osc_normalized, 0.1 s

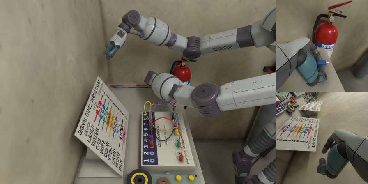R 911 -211 332, 57 10 -82, 12 97 21, 8, tips 24 38 133, 26 79 135, 9 55 93. L 516 -396 0, -63 0 -78, 0 100 0, 8, tips 25 -38 133, 26 -79 135, 9 -54 93. Base. Camera 703 747 761, 5 -83 -56, -100 -4 -3

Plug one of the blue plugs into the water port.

[0.000, 0.000, 0.000, 0.000, 0.000, 0.000, 0.85, 0.000, 0.000, 0.000, 0.000, 0.000, 0.000, 0.000, 0.000, 0.000, 0.000, 0.000, 0.000, 0.000, 0.000, 0.000, 0.96, 0.000, -0.018, -0.006, 0.000, 0.019, 0.000, 0.000, 0.000, 0.000, 0.000, 0.000, 0.000]
